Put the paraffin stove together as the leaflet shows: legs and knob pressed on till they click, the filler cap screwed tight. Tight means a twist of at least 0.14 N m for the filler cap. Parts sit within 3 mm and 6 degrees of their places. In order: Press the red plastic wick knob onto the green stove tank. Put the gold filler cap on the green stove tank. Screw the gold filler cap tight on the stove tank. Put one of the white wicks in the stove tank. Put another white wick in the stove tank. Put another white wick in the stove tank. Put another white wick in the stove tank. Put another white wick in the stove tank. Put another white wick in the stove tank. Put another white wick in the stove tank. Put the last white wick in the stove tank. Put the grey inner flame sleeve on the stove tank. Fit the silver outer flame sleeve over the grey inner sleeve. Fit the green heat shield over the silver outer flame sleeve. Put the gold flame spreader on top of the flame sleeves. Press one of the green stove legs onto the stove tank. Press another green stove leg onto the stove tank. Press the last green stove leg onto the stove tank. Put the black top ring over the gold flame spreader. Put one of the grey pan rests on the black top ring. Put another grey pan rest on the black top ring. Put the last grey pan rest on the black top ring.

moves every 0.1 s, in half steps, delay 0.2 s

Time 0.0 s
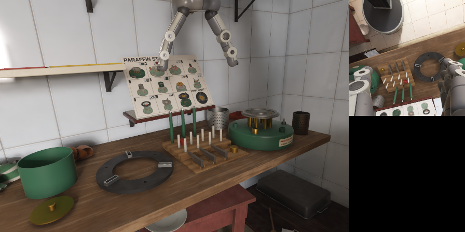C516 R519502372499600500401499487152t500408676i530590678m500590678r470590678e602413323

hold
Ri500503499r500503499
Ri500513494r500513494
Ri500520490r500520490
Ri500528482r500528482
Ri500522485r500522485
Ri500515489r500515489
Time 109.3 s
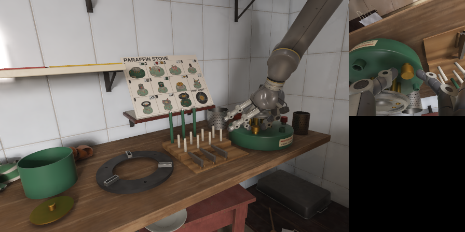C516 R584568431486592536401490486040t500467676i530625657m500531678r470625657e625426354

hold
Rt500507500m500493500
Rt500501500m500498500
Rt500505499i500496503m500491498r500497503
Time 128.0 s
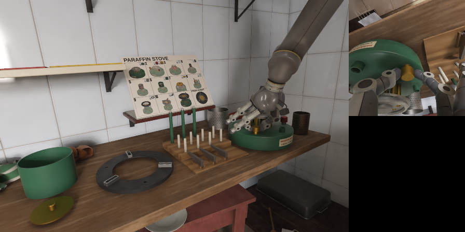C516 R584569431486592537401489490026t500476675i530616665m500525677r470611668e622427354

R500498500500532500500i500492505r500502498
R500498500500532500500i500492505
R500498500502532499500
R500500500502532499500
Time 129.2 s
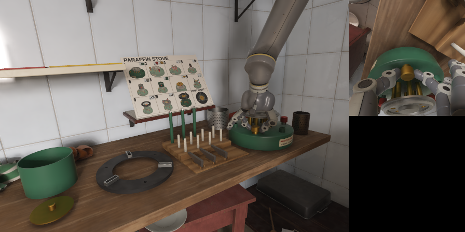C516 R583570431514592536420490559025t500476675i530600675m500524677r470602674e596427351

R501500502500518500500
hold
hold
Rt500507498m500488496r500503498
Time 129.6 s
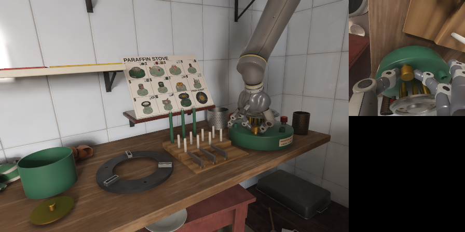C516 R583570431521592532433490574025t500475675i530600675m500524677r470602674e593429351

Rt500501500m500499500r500501500
Rt500499500m500501500
R502500499500500500500t500497500m500502500
Rt500496500m500503500
R500500500t500496500m500503500r500499501
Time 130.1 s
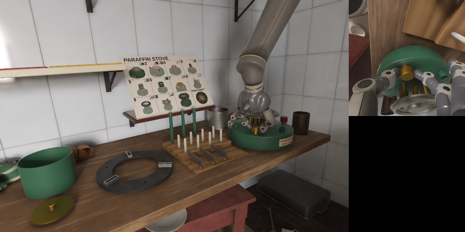C516 R583569431521592532433490574028t500474675i530600675m500526678r470602674e592429351

Rt500496500i500504497m500503500r500504498
Rt500497500i500513492r500511493
Rt500497500i500515490r500513491
Ri500516489m500501500r500516488
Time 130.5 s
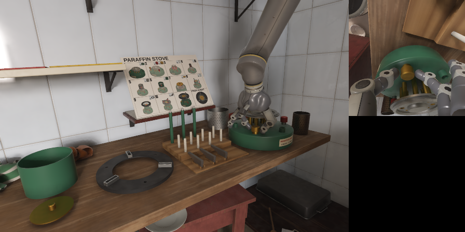C516 R583569431521592532433490574036t500470675i530601674m500529678r470604673e592429351

R500500500500494500500i500513490r500512490
R502500499500478500500i500510492r500507494
R502500499500468500500r500505495
R504498499500464500500
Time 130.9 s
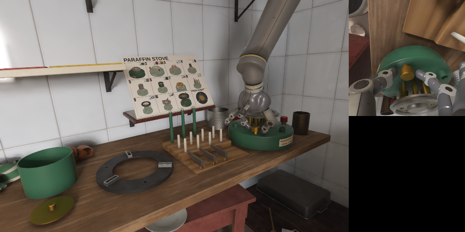C516 R583570431520592533430490571040t500468675i530620661m500530678r470620661e594429351

R503498497500464500500
R502498499500464500500i500501499r500502499
R503498501500464500500
R503500501501464502500
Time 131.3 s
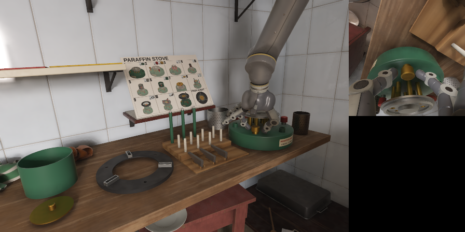C516 R583569431511592537414490549040t500467675i530624658m500530678r470624657e599426350

R504502499501464502500
R504500499500464500500
R504500499500464500500
R503500501500464500500
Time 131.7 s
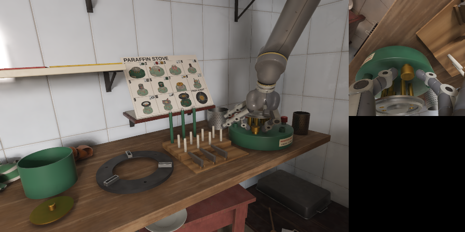C516 R583569431501592539404490527040t500467675i530624657m500530678r470625657e604425351

R503500501499464503500
R504500500499466503500
R504500500500472500500
R500500500500486500500
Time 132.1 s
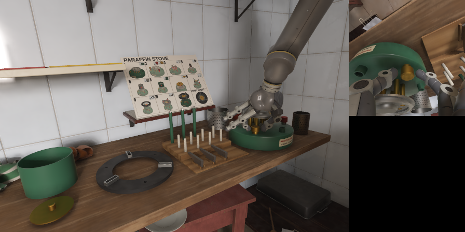C516 R584569431489592537401490496040t500467675i530625657m500531678r470625657e620426354

hold
hold
hold
Rt500507500m500493500
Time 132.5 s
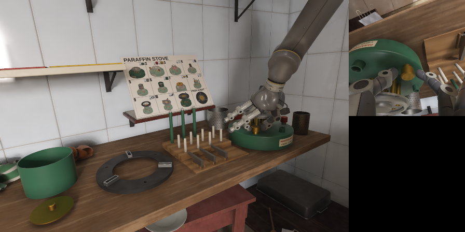C516 R584569431486592536401490486040t500467675i530625657m500531678r470625657e623427354

Rt500501500m500498500
Rt500505499i500497503m500491498r500498502
Rt500504500i500500499m500501500r500500499
Rm500501500
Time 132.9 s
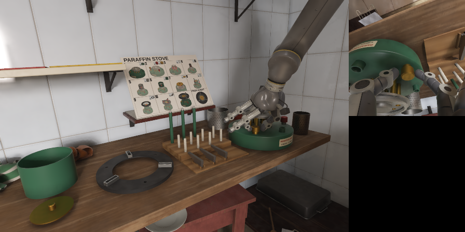C516 R584569431486592536401490486034t500470675i530625657m500527678r470625657e623427354

Rt500503501i500501499r500501499
Rt500503501
Rt500501500m500497500r500504497
Rt500506498i500500499m500488497r500500499
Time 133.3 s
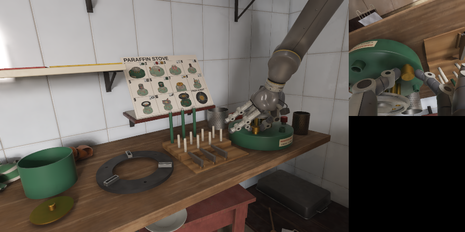C516 R584569431486592536401490486031t500474676i530621660m500528678r470621660e623427354

Rt500511496i500495504m500480494r500495504
R500500500500506500500t500513495i500492507m500478492r500492506
R500500500500518500500t500514495i500493505r500492506
R500500500500528500500i500495504m500479492r500492506
